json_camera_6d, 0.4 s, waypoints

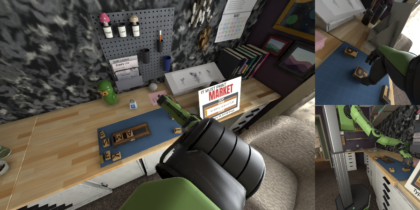R 131 65 926, 0 65 76, 95 -23 20, 54, tips 15 12 124, 24 81 125, 7 81 126, -10 40 66. Base. Head -48 50. Camera 1558, 0 -64 -77
{"arm": {"position": [0.131, 0.065, 0.926], "rotation": [-0.307, -0.727, 0.615, 0.952, -0.232, 0.201], "gripper": 0.054, "thumb": [0.015, 0.012, 0.124], "index": [0.024, 0.081, 0.125], "middle": [0.007, 0.081, 0.126], "ring": [-0.010, 0.040, 0.066]}, "base": [0.000, 0.000, 0.000], "head": [-0.837, 0.871]}

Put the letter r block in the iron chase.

{"arm": {"position": [0.131, 0.089, 0.954], "rotation": [-0.307, -0.726, 0.615, 0.952, -0.234, 0.198], "gripper": 0.054, "thumb": [0.015, 0.012, 0.124], "index": [0.024, 0.081, 0.125], "middle": [0.006, 0.081, 0.126], "ring": [-0.010, 0.040, 0.066]}, "base": [0.000, 0.000, 0.000], "head": [-0.837, 0.872]}
